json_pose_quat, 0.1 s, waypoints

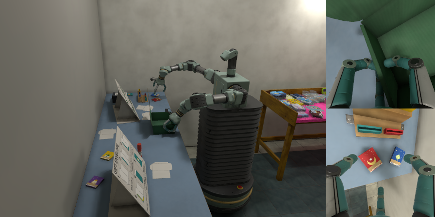R 516 -597 115, 22 -38 -90, -53 -82 22, 117, tips 0 -67 147, 58 33 147, -57 33 146. L 540 114 41, 63 -1 -77, -2 -100 0, 9, tips 0 17 132, 7 -8 130, -8 -8 130. Base. Camera 777 1685 896, -13 -91 -40, -99 14 0
{"right": {"position": [0.516, -0.597, 0.115], "rotation": [0.160, 0.941, -0.253, 0.158], "gripper": 0.117, "thumb": [0.000, -0.067, 0.147], "index": [0.058, 0.033, 0.147], "middle": [-0.057, 0.033, 0.146]}, "left": {"position": [0.540, 0.114, 0.041], "rotation": [0.003, 0.942, -0.007, 0.335], "gripper": 0.009, "thumb": [0.000, 0.017, 0.132], "index": [0.007, -0.008, 0.130], "middle": [-0.008, -0.008, 0.130]}, "base": [0.000, 0.000, 0.000]}

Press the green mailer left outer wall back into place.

{"right": {"position": [0.516, -0.598, 0.115], "rotation": [0.157, 0.942, -0.251, 0.160], "thumb": [0.000, -0.066, 0.146], "index": [0.057, 0.033, 0.146]}, "left": {"position": [0.539, 0.114, 0.041], "rotation": [0.005, 0.943, -0.008, 0.333], "gripper": 0.035, "thumb": [0.000, 0.029, 0.132], "index": [0.021, -0.014, 0.131], "middle": [-0.022, -0.014, 0.131]}}
